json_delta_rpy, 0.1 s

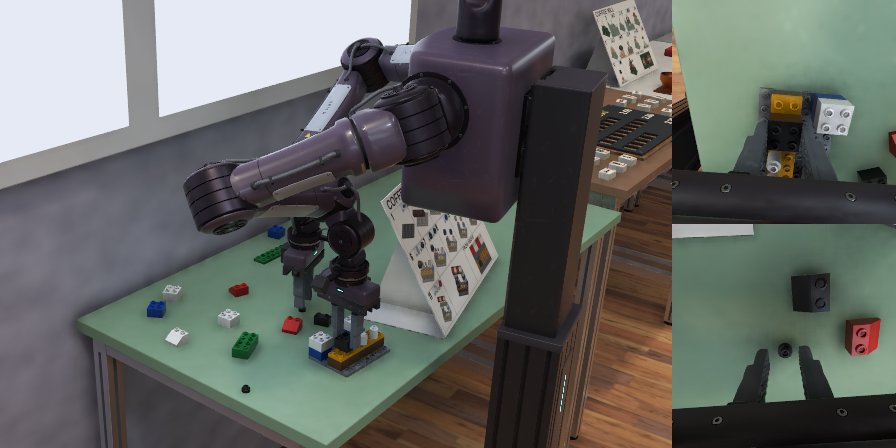R 379 -35 29, 0 0 -100, -10 100 0, 29. L 213 109 59, 0 0 -100, 97 -26 0, 31. Base. Camera -377 1435 917, 39 -83 -40, -90 -44 4

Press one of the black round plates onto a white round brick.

{"right": {"position": {"x": -0.2, "y": -0.5, "z": -5.3}, "rotation": {"roll": -0.1, "pitch": 0.2, "yaw": -0.1}, "grip": 0.00}, "left": {"position": {"x": 0.3, "y": 0.2, "z": -1.4}, "grip": 0.00}}
